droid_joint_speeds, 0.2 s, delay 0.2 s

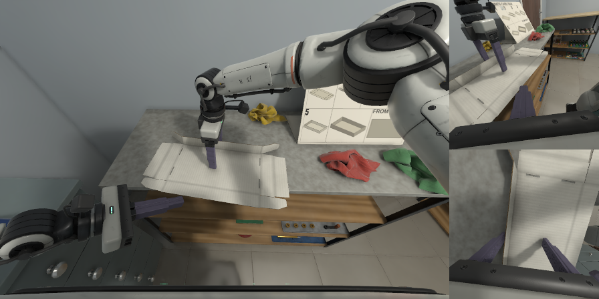R joints 107 -6 -126 64 -56 67 157, 512 31 917, 0 0 -100, -99 17 0, 100. L joints 79 89 -120 142 -114 6 -12, 323 130 931, 41 -76 -50, -88 -48 0, 0. Torso joints 384. Base. Head 0 49. Camera 149 0 1351, 66 0 -75, 0 -100 0

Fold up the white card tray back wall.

[0.00, -0.02, 0.00, 0.01, 0.00, -0.01, 0.03, 0.22, -0.77, -0.22, 0.68, -0.06, -0.93, 0.14, 0.87, 1.00, -0.008, 0.000, 0.000, 0.00, 0.00, 0.00]
